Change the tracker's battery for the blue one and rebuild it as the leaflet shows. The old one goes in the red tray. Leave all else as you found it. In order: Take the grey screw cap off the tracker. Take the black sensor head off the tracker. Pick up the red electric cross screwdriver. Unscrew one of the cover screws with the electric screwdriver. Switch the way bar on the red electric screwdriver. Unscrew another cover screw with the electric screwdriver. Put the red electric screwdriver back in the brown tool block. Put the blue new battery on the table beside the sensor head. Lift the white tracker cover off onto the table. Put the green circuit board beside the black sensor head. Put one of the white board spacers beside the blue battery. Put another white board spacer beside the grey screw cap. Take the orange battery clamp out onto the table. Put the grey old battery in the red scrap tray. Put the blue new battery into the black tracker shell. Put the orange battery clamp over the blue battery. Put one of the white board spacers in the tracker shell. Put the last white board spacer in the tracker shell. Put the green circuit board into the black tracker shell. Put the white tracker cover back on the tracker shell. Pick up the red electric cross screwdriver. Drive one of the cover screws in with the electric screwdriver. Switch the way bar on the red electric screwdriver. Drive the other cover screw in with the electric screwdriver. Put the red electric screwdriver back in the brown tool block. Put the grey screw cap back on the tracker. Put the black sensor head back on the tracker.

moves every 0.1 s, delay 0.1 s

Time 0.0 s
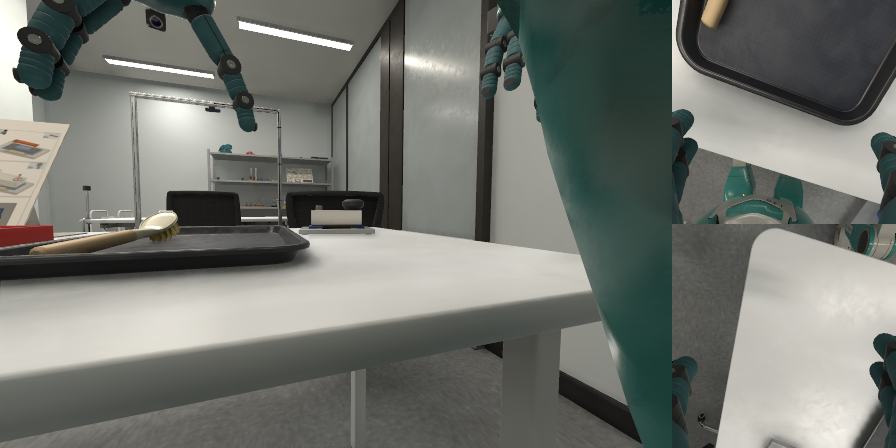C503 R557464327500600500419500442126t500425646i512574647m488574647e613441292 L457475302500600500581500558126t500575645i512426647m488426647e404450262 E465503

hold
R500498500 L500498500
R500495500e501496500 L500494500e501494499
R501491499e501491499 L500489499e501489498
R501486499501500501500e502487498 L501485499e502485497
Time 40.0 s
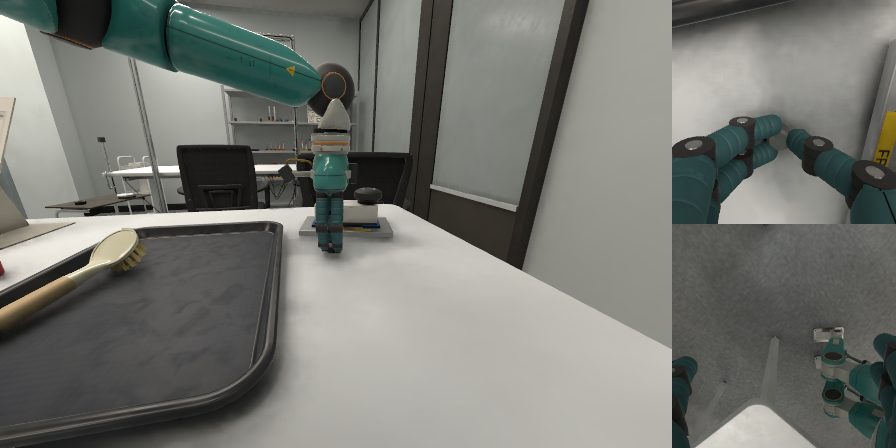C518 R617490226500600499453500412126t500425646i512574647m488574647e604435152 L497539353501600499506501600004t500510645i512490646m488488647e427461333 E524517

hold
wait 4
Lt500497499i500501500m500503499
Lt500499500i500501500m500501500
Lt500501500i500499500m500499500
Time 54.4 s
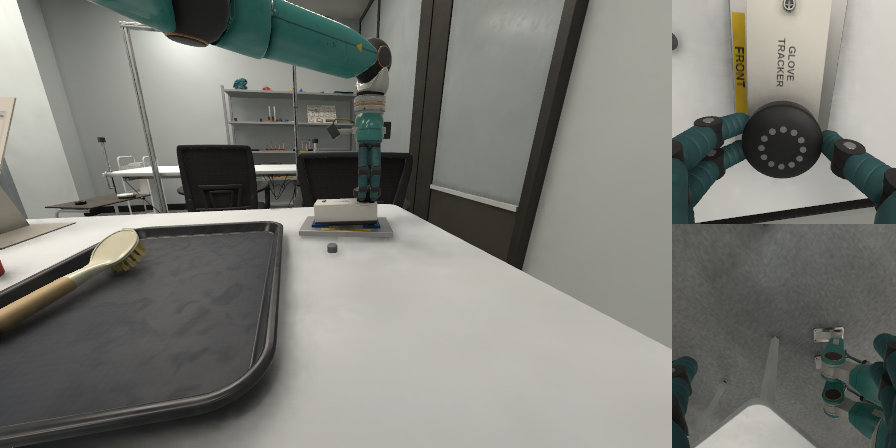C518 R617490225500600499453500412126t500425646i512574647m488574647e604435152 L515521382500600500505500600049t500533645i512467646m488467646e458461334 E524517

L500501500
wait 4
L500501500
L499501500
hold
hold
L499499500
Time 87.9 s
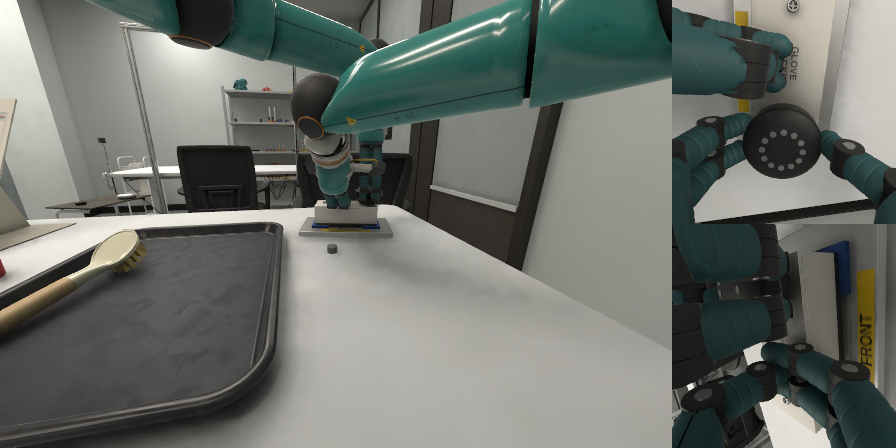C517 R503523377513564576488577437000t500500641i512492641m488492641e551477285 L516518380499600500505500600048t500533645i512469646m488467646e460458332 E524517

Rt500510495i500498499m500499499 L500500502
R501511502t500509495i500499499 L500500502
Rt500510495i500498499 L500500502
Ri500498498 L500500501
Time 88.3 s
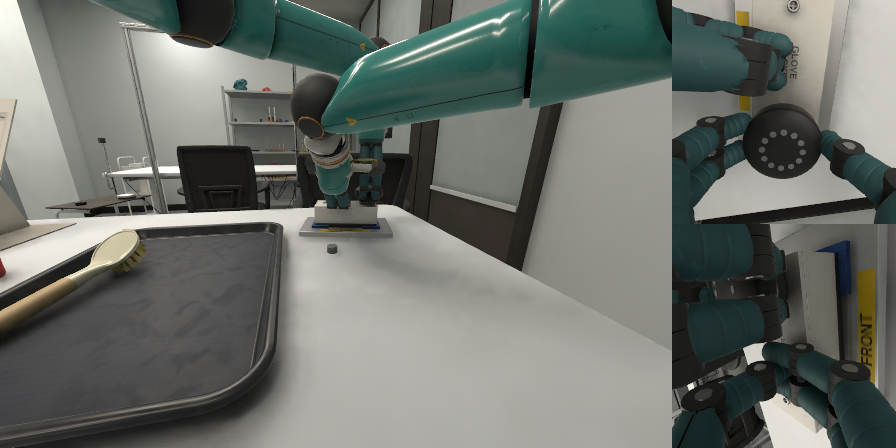C517 R503522377513564576488577437000t500499642i512493642m488493642e551477285 L516517380499600500505500600048t500533645i512469646m488467646e460457332 E524517

Rt500511494i500497498m500498498 L500500501
Rm500497498 L500500502
Rt500512493i500496497 L500500502
Rt500513493m500496497
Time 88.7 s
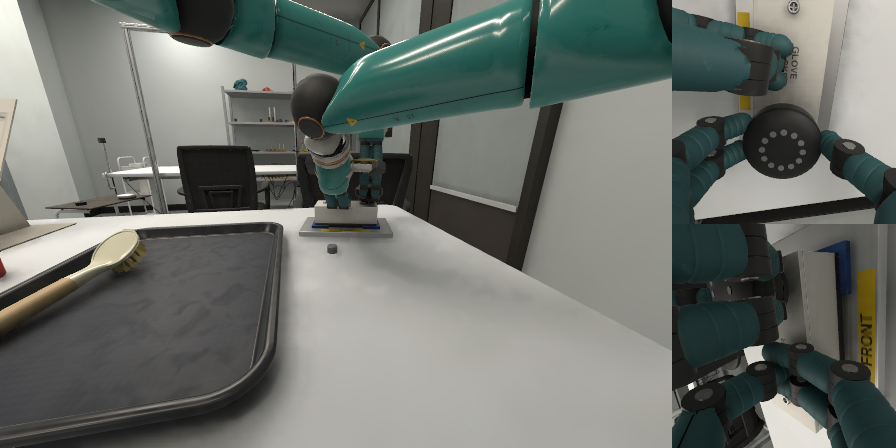C517 R498524377514564575488577437000t500499642i512493642m488493642e546478284 L512518380499600500505500600048t500533645i512469646m488467646e455459332 E524517

hold
Rt500513492
hold
Rt500514492i500495497m500495497
Rt500515491i500494496m500494496
L500502503
Rt500514492i500495497m500495497
hold
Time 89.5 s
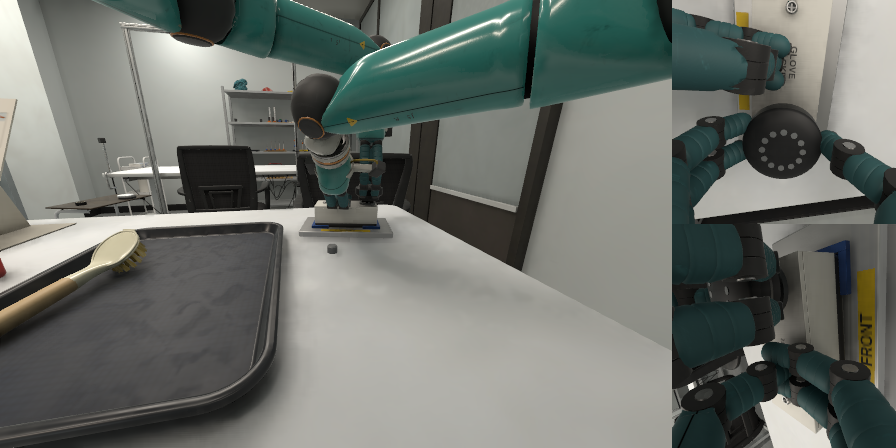C517 R498524377514564576488577437000t500500642i512493642m488493642e546478284 L512518380499600500505500600048t500533645i512469646m488467646e456459332 E524517

hold
Rt500513492i500496497m500496497
Rt500513493
hold
Rt500513492
Rt500513493
hold
hold
hold
Rt500512493m500497498
Ri500497498
Ri500496498
Rt500513493i500496497m500496497
Rt500512493
Ri500497498m500497498
Ri500496497
Rt500513493m500496497
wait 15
R500506500
R499501498
R498492493t500512493 L500501501
R498483485i500495497m500495497
R499477476t500503499i500499500m500500501 Lt500473491i500520495m500523494
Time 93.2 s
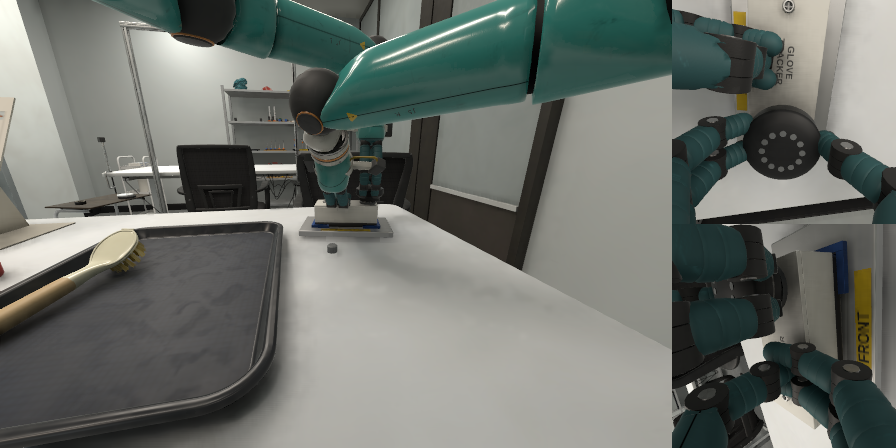C518 R501523377514565575488576437000t500505639i512493641m488493641e553478286 L516520382499600500505500600044t500530645i512470646m488469646e460461334 E524517

R500479468t500503499m500499500
R500482463t500489506i500511505m500511505
R501484461
R505486462499500500500
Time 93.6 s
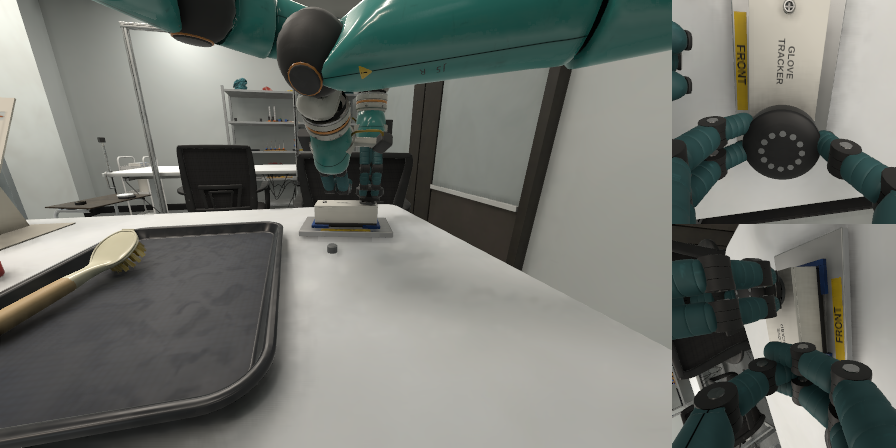C518 R501515362513564576488577437000t500504641i512496643m488496643e562474286 L516520382499600500505500600044t500530645i512470646m488469646e459461334 E524517

R511489465497501500500t500517488i500486491m500486491
R520492468496501501500
R528494472495501502500t500463506i500508504m500508504
R534496475494502503500t500456506m500510505
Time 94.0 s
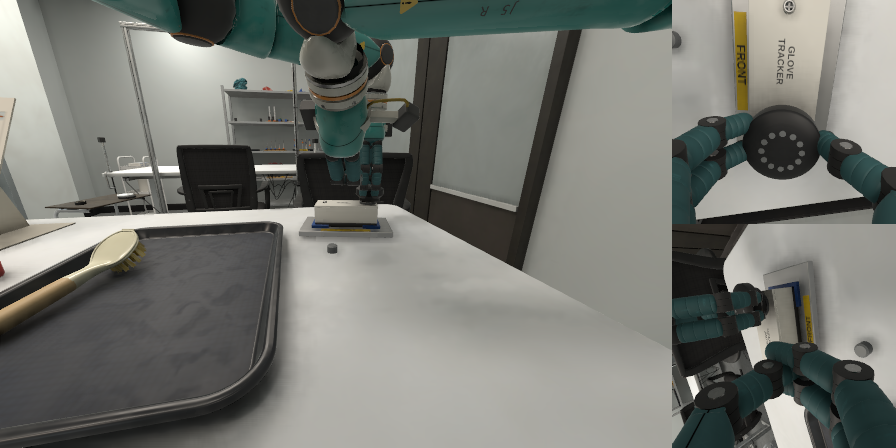C518 R507510348513567573487575435000t500507640i512494641m488494641e574473284 L516520382499600500505500600044t500530645i512470646m488469646e459461334 E524517

R537496476493502503500t500472503i500502501m500502501e538496488
R536497476493502503500t500497498i500492495m500492495
R535497475493502503500
R534497475493501503500t500499500m500497498
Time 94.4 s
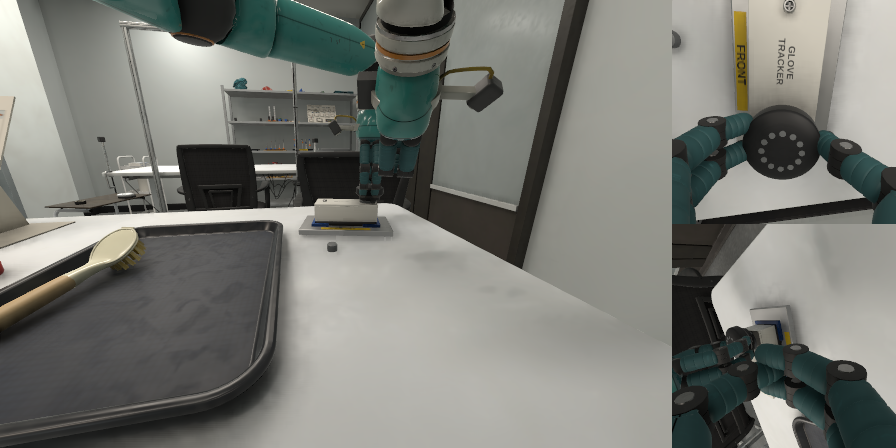C518 R523508337511574567482567428000t500493638i512487638m488487638e590472278 L516520382499600500505500600044t500530645i512470646m488469646e459460334 E524517

R535498476493501502500t500499500i500498498
R536497476493502502500t500483508i500518509m500518509
R535496475493503502500t500493508e531494476
R534496474492503502500t500494507
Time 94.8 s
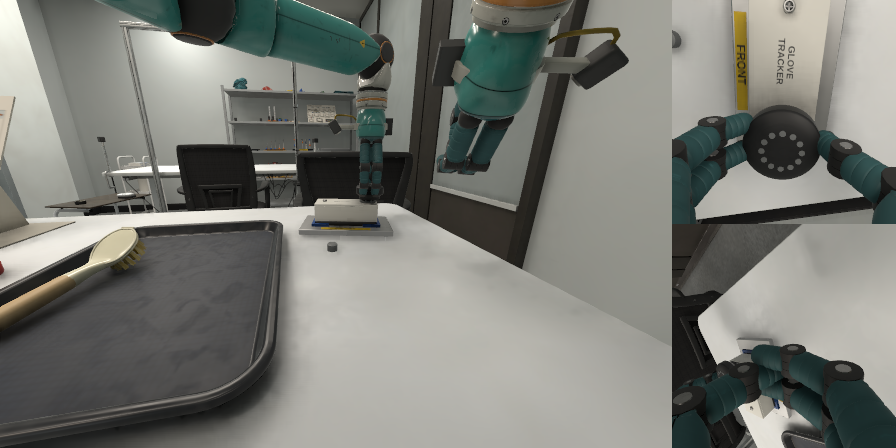C518 R538506326510580559478559423000t500492639i512489639m488489639e604471268 L516520382499600500505500600044t500530645i512470646m488469646e459460334 E524517

R533496474492503502500t500497506
R533497474492503502500t500499505
R533496474492503502500t500502501i500503502m500504502
R533495473492503502500t500509496i500496498m500496498
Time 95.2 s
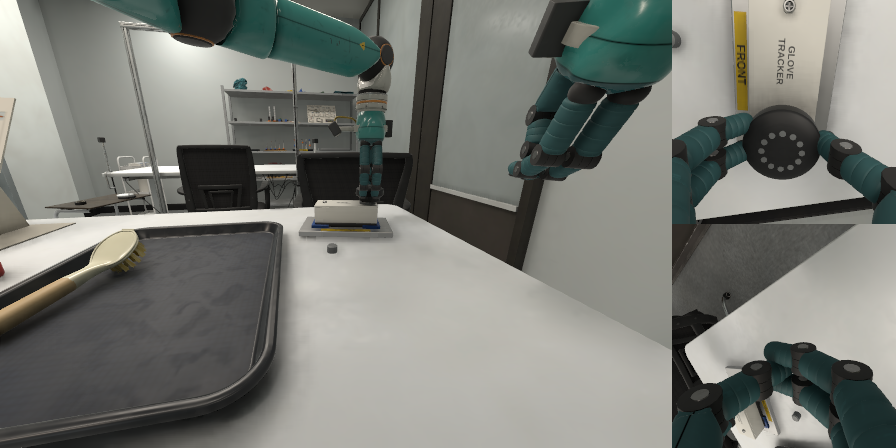C518 R552505314509587549473550418000t500500642i512496643m488496643e616469256 L516520382499600500505500600044t500530645i512470646m488469646e459461334 E524517

R533495473492503502500t500509494i500494497m500494497e524489465 L500500500
R533496474492502502500t500509494
R533496473492503502500t500508495
R533496473492503502500t500509494i500495497m500495497
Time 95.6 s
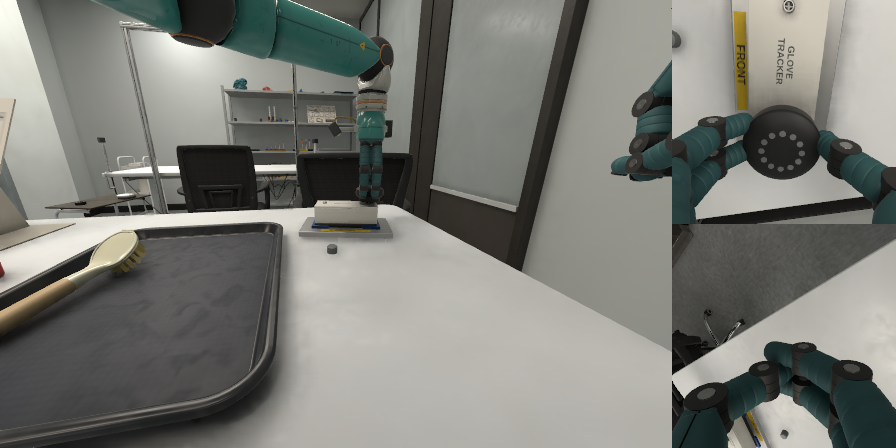C518 R567504302508592538468539414000t500502641i512494642m488494642e626465240 L516521382499600500505500600044t500530645i512470646m488469646e460461334 E524517

R534495475492503502500
R534495475492503502500
R533495474492503502500t500510494i500494497m500494497
R531495474492503502500t500511493i500493496m500493496
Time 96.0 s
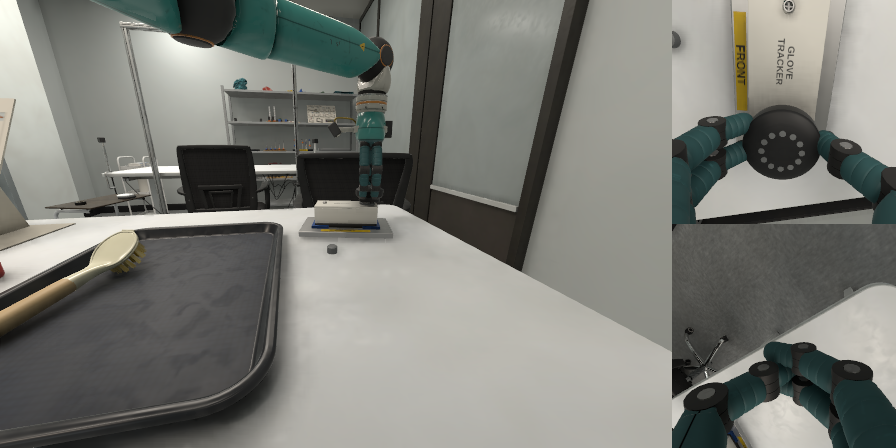C518 R581502290506596527463528411000t500502641i512494642m488494642e631460222 L516521382499600500505500600044t500530645i512470646m488469646e460461334 E524517

R530496476493503502500
R526497480494502501500t500509494i500495497m500495497
R520498484495501501500
R513499489496501501500
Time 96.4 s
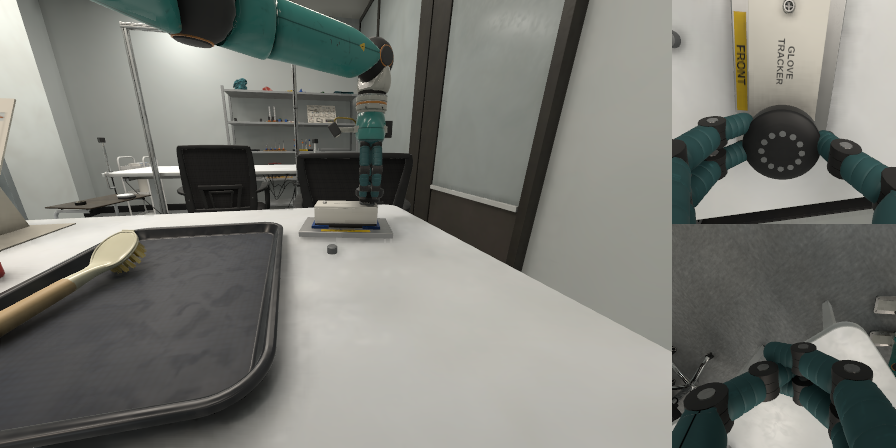C518 R593500280505598518459518411000t500502640i512494642m488494642e632455208 L516521382499600500505500600044t500530645i512470646m488469646e460461334 E524517

R508500494i500494497m500494497
R504500498t500508495i500495497m500495497
Ri500495498m500495498
hold
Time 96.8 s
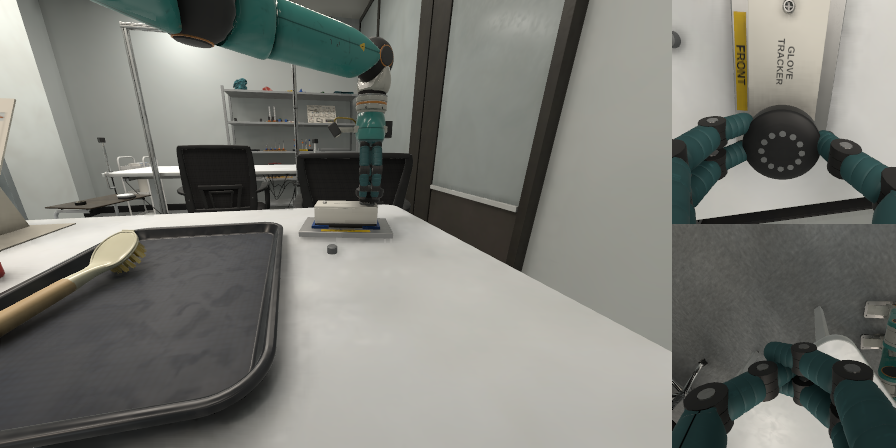C518 R596500278504599515459516410000t500502641i512494642m488494642e632454205 L516521382499600500505500600044t500530645i512470646m488469646e460461334 E524517

Rt500507496
Rt500504498i500498499m500498499
Rt500503499i500499500m500499500
Rt500502499i500500501m500501500
Rt500501500i500501501m500501501
Rt500499501i500503502m500503502 L500498499t500477493i500518495m500520495
Rt500501500i500502501m500502501 L501494498t500480494i500516496m500518496
Rt500499500i500503501m500503501 L503490496t500482495i500514497m500517497
Rt500498500 L505488493500501499500t500483496i500513497m500516497
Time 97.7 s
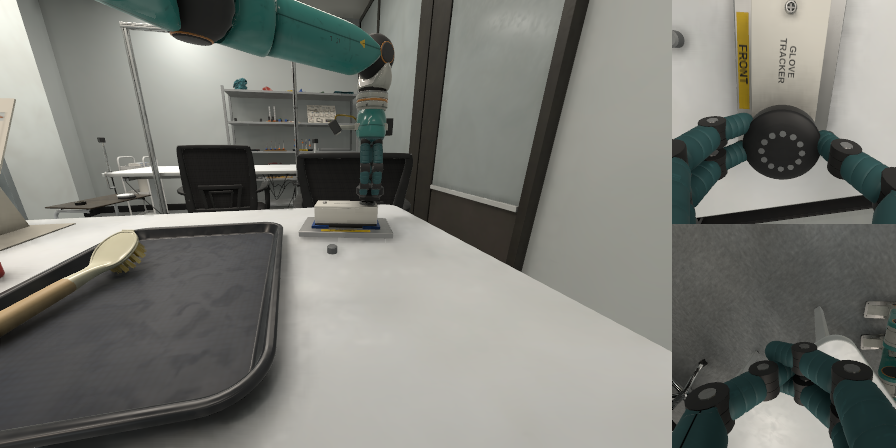C518 R596500278504599515459516410000t500501642i512495643m488495642e632454206 L516519381499600500505500600044t500530645i512470646m488469646e459460333 E524517

Rt500503498i500499500m500499500 L510491488m500515497
Rt500512493i500493496m500493496 L514497484t500483496i500512498
Rt500514491i500491495m500491495 L518501480t500484496m500514497
Rt500509494i500495497m500495497 L519502479i500511498
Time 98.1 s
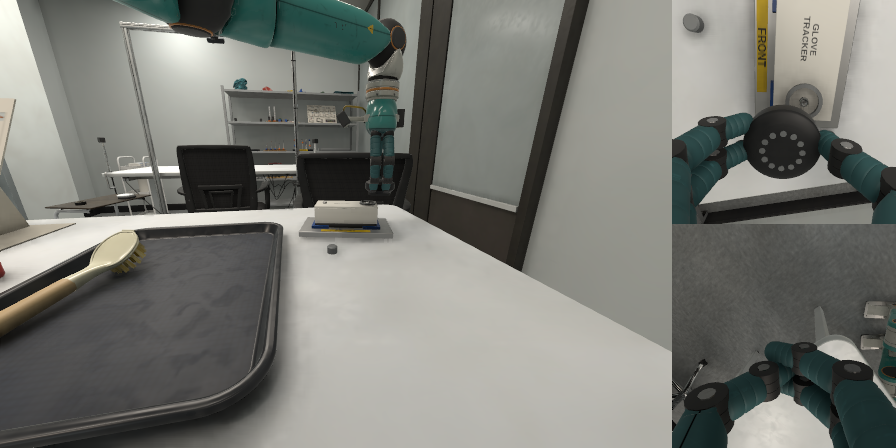C517 R597496275504599515459516410000t500503641i512494642m488494642e633451203 L522513372500600500505500600044t500531645i512470647m488469646e460454330 E524517

Rt500507495i500496498m500496498 L520501478
Rt500509494i500495497m500495497 L520501478m500513497
Rt500510494i500493497m500493497 L519502477
Rt500509495i500495498m500495498 L519504477
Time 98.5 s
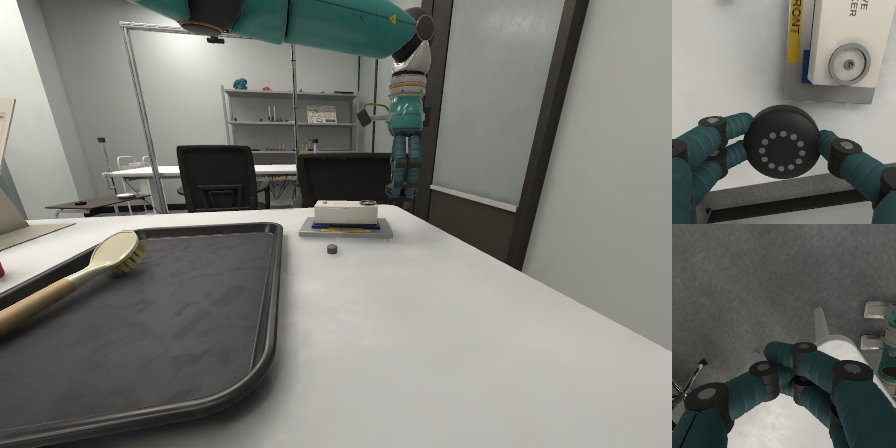C518 R596500278504599515459516410000t500502641i512494642m488494642e632454206 L530517365500600500506500600045t500531645i512470647m488469646e463458333 E524517

Rt500506497i500497499m500497499 L518508479t500485496
Rt500499500i500502501m500502501 L517513481
Rt500498501i500504502m500504502 L514518484
Ri500503502m500503502 L512520486
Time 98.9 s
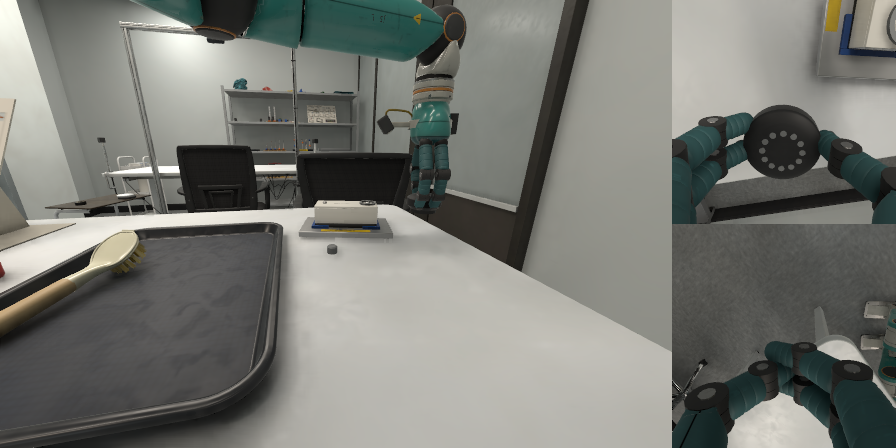C517 R597496275504599515459516410000t500501641i512495642m488495642e633451203 L538519354500600500505500600045t500531645i512470647m488469646e467457329 E524517

Rt500503498i500499500m500499500 L509523490
Rt500503498i500499500m500499500 L505524495
Rt500505497i500498499m500499499 L502523498
Rt500508496i500497498m500497498 L501519500
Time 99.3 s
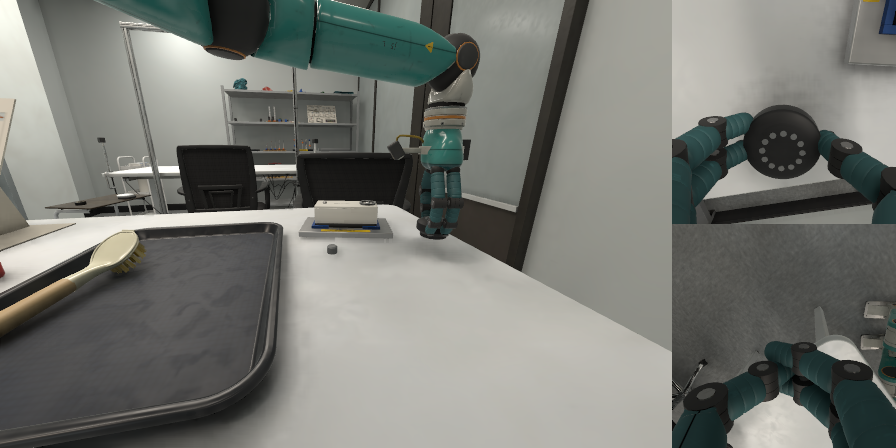C518 R596500278504599515459516410000t500501641i512495642m488495642e632454206 L540533354500600500506500600045t500531645i512470647m488469646e469466331 E524517

Rt500509495i500496498m500496498 L501514500
Rt500510494i500495497m500494497 L500508500
Rt500508495i500496498m500496498 L500504500
Rt500507495
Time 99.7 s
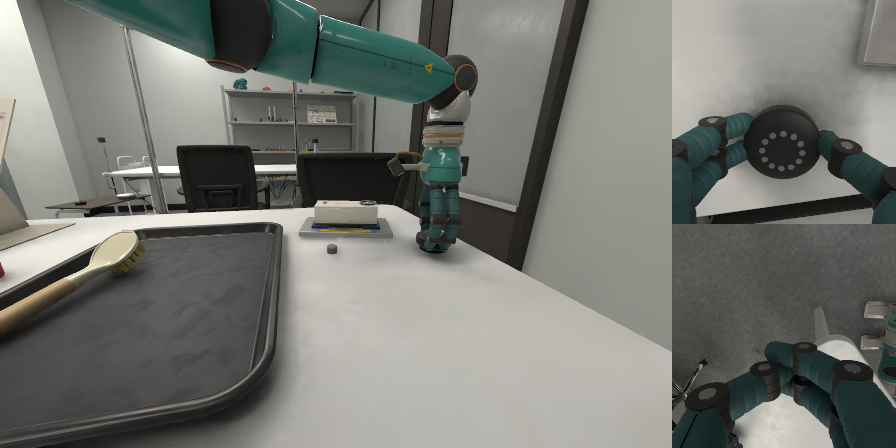C518 R596500278504599515459516410000t500502641i512495642m488495642e632454206 L540537354500600500506500600045t500531645i512470647m488469646e470468331 E524517

hold
Rt500508495m500496498
Rt500509494i500495497m500495497
hold
Ri500494497 L500499500
Rt500511493i500493496m500493496 L500498499
Rt500512493i500492496
Rt500511493i500493496
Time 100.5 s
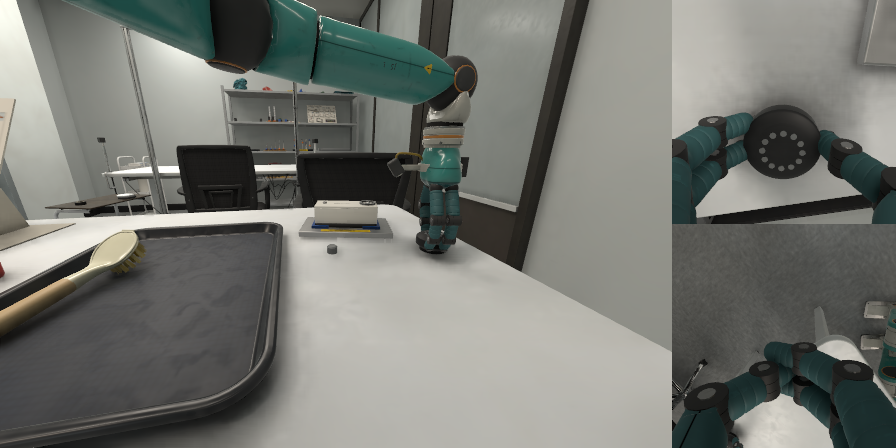C518 R596500278504599515459516410000t500502640i512494642m488494642e632454206 L540536354500600500506500600045t500531645i512470647m488469646e470468331 E524517

Rt500509494i500494497m500494497
Rt500506497i500497499m500497499
Rt500505497
Rt500501500i500501501m500501501
Rt500496502i500504502m500504502
Rt500494503i500506503m500506503
Rt500496501i500504502m500504502
Rt500501499i500501500m500501500 L500500499
Rt500506496i500497498m500497498 L500501499
Rt500513492i500491495m500491495
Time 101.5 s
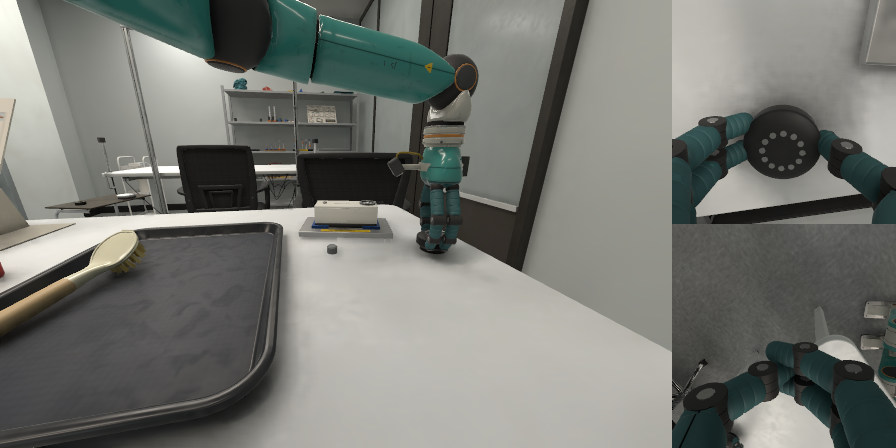C518 R596500278504599515459516410000t500501641i512495642m488495642e632454206 L540537353500600500506500600045t500531645i512470647m488469646e470468331 E524517

Rt500517489i500488494m500489494
Rt500515489i500490494
Rt500509494i500494497m500494497 L500501501
Rt500507496i500496498m500496498
Rt500508496i500495498m500495498 L500501500
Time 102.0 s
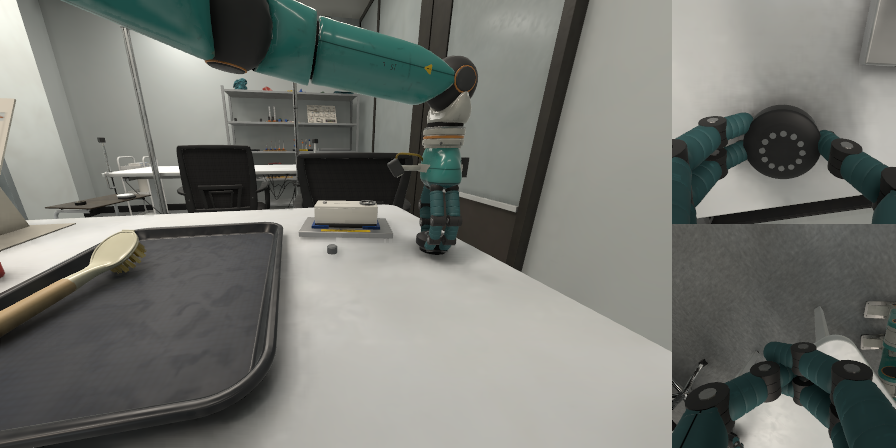C518 R596500278504599515459516410000t500503641i512494642m488494642e632454206 L540537354500600500506500600045t500531645i512470647m488469646e470468331 E524517

Rt500491504i500508504m500508504 L500501500
Rt500491504i500509504m500509504 L500502500
Rt500492505
Rt500493504 L500501499
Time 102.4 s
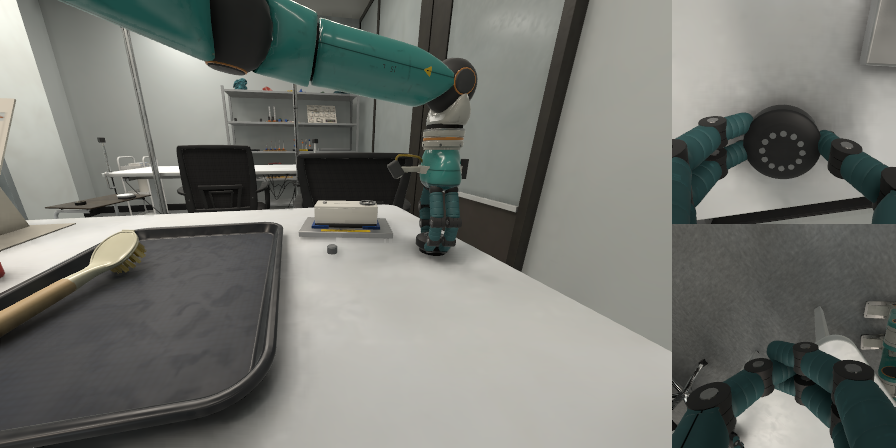C518 R596500278504599515459516410000t500501642i512497643m488496643e632454206 L540538354500600500506500600045t500531645i512470647m488469646e470468331 E524517

hold
Rm500507503 L500502500
L500502500
Rt500496502i500504502m500504502 L500500500
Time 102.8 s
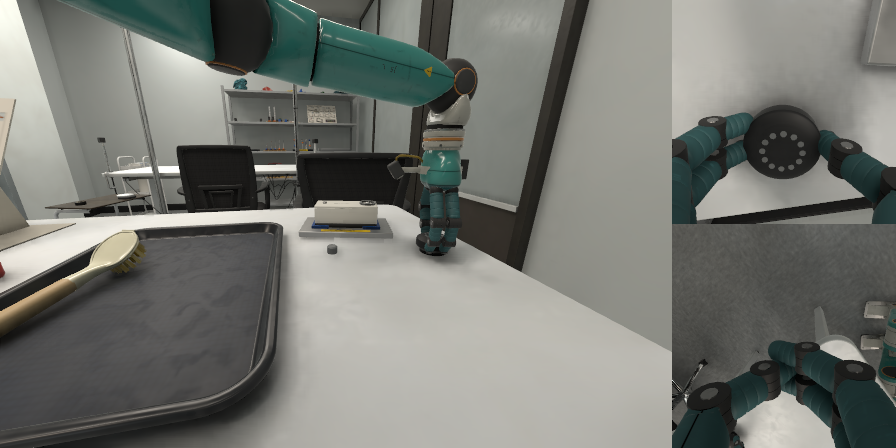C517 R597496275504599515459516410000t500502642i512497643m488497643e633451203 L540534351500600500505500600045t500531645i512470647m488469646e470465328 E524517

Rt500498501i500502501m500502501
L500500500
hold
Rt500499500
Ri500502501m500502501
Rt500499500i500501501m500501501
Rt500503499i500499500m500499500
hold
Rt500500501i500502501m500502501
Rt500495503i500505503m500506503
Rt500492503i500507503m500508503
Ri500507503m500507503
Rt500492503
Rt500499500i500501501m500501501
Rt500501499i500499500m500499500
Ri500501500m500500501
Rt500501500m500501501 Li500510498m500512498
Ri500501501 Lt500493499i500505499m500506499
Rm500501500 Lt500501500i500499500m500499500
Rt500498501i500503502m500503501 Lt500502500i500498500m500499500
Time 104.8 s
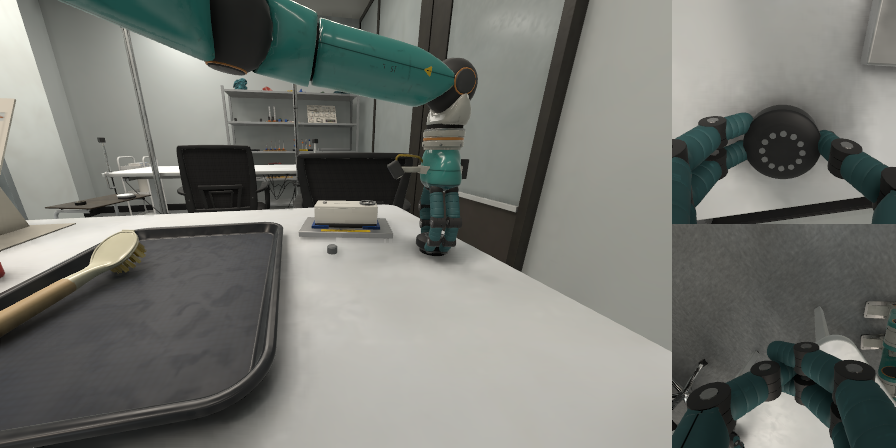C518 R596500278504599515459516410000t500502642i512496643m488496643e632454206 L540537354500600500506500600046t500531645i512470647m488468646e470468331 E524517

Rt500494503i500506503m500506503 Lt500502500i500497500m500497500
Rt500495502i500505502m500505502 Lt500503500i500496500m500496500
Rt500496502 Lt500509500i500491500m500491500
Lt500511500i500489500m500490500
